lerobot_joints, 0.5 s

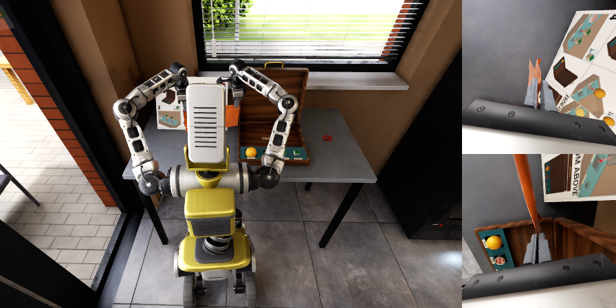R joints 133 25 -107 73 -60 98 -47, 490 -138 216, 15 0 -99, 99 4 15, 2. L joints 136 22 -111 74 -56 96 -41, 481 121 216, 15 0 -99, 99 4 15, 8. Torso joints 222. Base. Camera -545 -46 860, 72 -4 -69, -6 -100 -1
{"right_j1.pos": 132.9, "right_j2.pos": 24.7, "right_j3.pos": -106.6, "right_j4.pos": 72.7, "right_j5.pos": -60.2, "right_j6.pos": 98.1, "right_j7.pos": -46.5, "right_grip.pos": 2, "left_j1.pos": 136.0, "left_j2.pos": 22.2, "left_j3.pos": -110.5, "left_j4.pos": 74.1, "left_j5.pos": -56.1, "left_j6.pos": 95.5, "left_j7.pos": -40.8, "left_grip.pos": 7, "t1.pos": 221.9, "forward.pos": 0.0, "left.pos": 0.0, "turn_left.pos": 0.0}

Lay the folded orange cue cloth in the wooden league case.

{"right_j1.pos": 132.9, "right_j2.pos": 24.9, "right_j3.pos": -106.6, "right_j4.pos": 72.9, "right_j5.pos": -60.2, "right_j6.pos": 98.1, "right_j7.pos": -46.6, "right_grip.pos": 0, "left_j1.pos": 135.9, "left_j2.pos": 22.1, "left_j3.pos": -110.5, "left_j4.pos": 73.9, "left_j5.pos": -56.1, "left_j6.pos": 95.5, "left_j7.pos": -40.8, "left_grip.pos": 6, "t1.pos": 221.9, "forward.pos": 12.7, "left.pos": -1.9, "turn_left.pos": -14.1}
